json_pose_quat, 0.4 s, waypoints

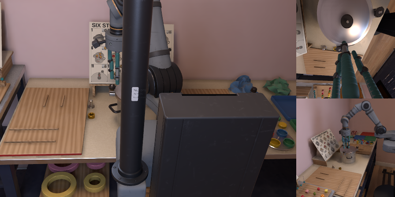R 540 183 233, 0 -1 -100, -58 -82 1, 43. Base. Camera -600 219 864, 83 -12 -54, -11 -99 7
{"arm": {"position": [0.540, 0.183, 0.233], "rotation": [0.003, 0.953, -0.302, 0.001], "gripper": 0.043}, "base": [0.000, 0.000, 0.000]}

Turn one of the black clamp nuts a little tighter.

{"arm": {"position": [0.559, 0.205, 0.223], "rotation": [0.000, 0.982, -0.186, 0.003]}}
